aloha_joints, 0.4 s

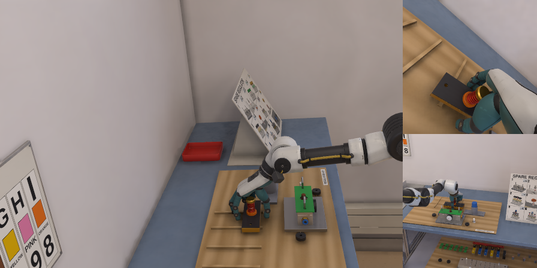R joints 54 14 31 12 -47 -4, 673 -391 26, 0 1 -100, 99 -16 0, 69, tips 15 5 124, 24 88 126, 6 89 125, -10 41 60, -22 40 54. Torso joints 355. Base. Camera 737 746 776, 4 -92 -39, -99 0 -12
[0.934, 0.245, 0.542, 0.201, -0.818, -0.072, 0.71, 0.015, 0.005, 0.124, 0.024, 0.088, 0.126, 0.006, 0.089, 0.125, -0.010, 0.041, 0.060, -0.022, 0.040, 0.054, 0.355, 0.000, 0.000, 0.000]

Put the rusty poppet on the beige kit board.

[0.868, 0.263, 0.829, 0.196, -1.037, -0.022, 0.69, 0.015, 0.005, 0.124, 0.024, 0.088, 0.126, 0.006, 0.088, 0.125, -0.010, 0.041, 0.064, -0.021, 0.039, 0.060, 0.355, 0.000, 0.000, 0.000]
